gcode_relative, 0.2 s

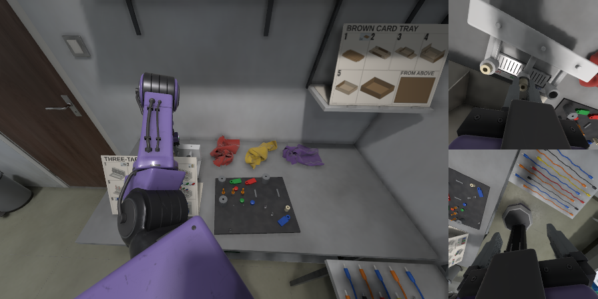R 392 -161 492, 0 0 -100, 0 -100 0, 94. L 239 718 143, 0 0 -100, 91 -41 0, 18. Base. Head 53 45. Camera 99 65 783, 42 56 -71, 80 -60 0

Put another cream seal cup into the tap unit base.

T2 G91 G1 X-0.3 Y-0.3 Z-6.8 A0.0 B0.0 C0.0 S8.5
